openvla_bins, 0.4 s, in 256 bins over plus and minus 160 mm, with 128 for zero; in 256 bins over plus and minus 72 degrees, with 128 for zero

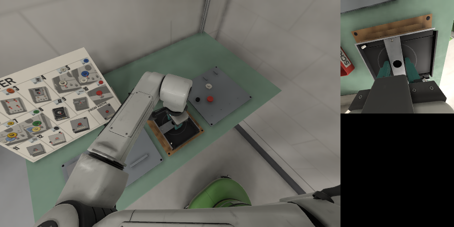R 18 36 538, 0 44 90, 56 75 -36, 43. Base. Head -34 64. Camera 543, 0 -44 -90

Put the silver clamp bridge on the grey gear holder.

128 129 130 128 128 128 145 128 128 128 128 128
